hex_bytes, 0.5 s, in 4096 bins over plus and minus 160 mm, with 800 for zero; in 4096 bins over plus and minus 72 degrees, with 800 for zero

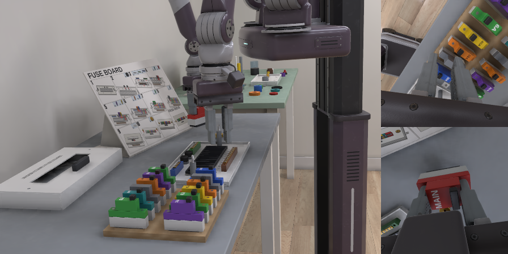R 6 336 1725, 0 100 0, 63 0 78, 45. L 46 258 1011, 0 100 0, -98 0 -19, 23. Base. Camera 427, -1 22 97, 100 6 0

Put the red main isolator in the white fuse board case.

7B77678007FA800890A1D800800800800800800C12800800800
